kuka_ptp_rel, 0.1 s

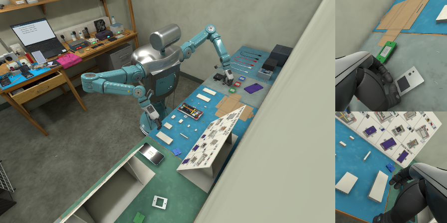R joints 8 107 12 136 72 -58 60, 473 -325 96, 0 0 -100, 100 0 0, 75, tips 15 2 124, 21 91 125, 4 92 125. L joints 32 111 -42 119 86 -24 16, 456 457 -4, -2 0 -100, -99 16 2, 0, tips 18 -36 106, 18 -58 108, 7 -44 74. Torso joints 147. Base. Camera 999 -622 846, -54 41 -73, 63 78 -2

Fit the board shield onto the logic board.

R: PTP_REL {A1 0.08, A2 -0.06, A3 -0.05, A4 0.02, A5 -0.01, A6 -0.05, A7 -0.03}
R: GRIP(74.4)
L: PTP_REL {A1 0.41, A2 0.73, A3 0.02, A4 0.56, A5 0.67, A6 -0.12, A7 -0.09}
L: GRIP(18.8)
L: SET_thumb({thumb_x -1.0, thumb_y 5.5, thumb_z -0.1})
L: SET_index({index_x -1.2, index_y -7.7, index_z -0.8})
